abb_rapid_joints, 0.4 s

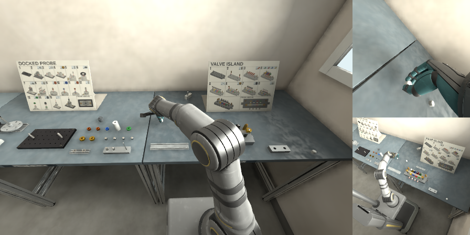R joints -30 23 0 91 -31 37 51, 539 228 36, 0 0 -100, 100 -1 0, 9, tips 13 27 104, 18 49 106, 3 50 105. Torso joints 424. Base. Camera 22 157 550, 72 -2 -70, -3 -100 0
MoveAbsJ [-29.8,23.2,0.2,91.4,-31.3,36.6,51.4], vmax, fine, tool0;
g_MoveTo 9.3;
Set_thumb [12.9,27.4,104.1];
Set_index [17.8,48.7,105.5];
Set_middle [3.4,50.0,104.8];
Set_torso [424.0];
Set_base [0.0,0.0,0.0];

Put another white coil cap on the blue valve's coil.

MoveAbsJ [-19.0,6.3,0.4,104.6,-21.0,35.6,33.7], vmax, fine, tool0;
g_MoveTo 0.0;
Set_thumb [13.2,31.8,102.9];
Set_index [17.1,44.8,103.9];
Set_middle [3.5,48.4,104.1];
Set_base [-0.2,0.0,0.0];
